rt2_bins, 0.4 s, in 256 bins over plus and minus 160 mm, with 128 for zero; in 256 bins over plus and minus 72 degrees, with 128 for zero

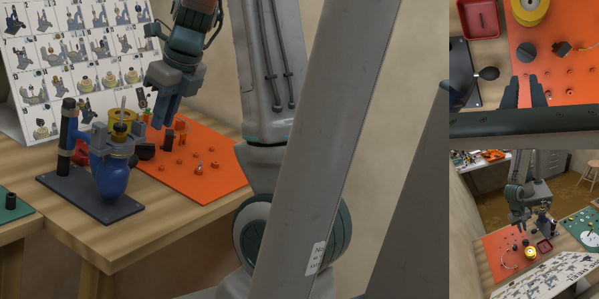R 525 -101 102, 14 5 -99, 29 -96 0, 16. Camera -370 492 564, 69 -59 -42, -56 -80 19

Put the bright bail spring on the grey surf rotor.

0 93 81 107 125 139 127 217
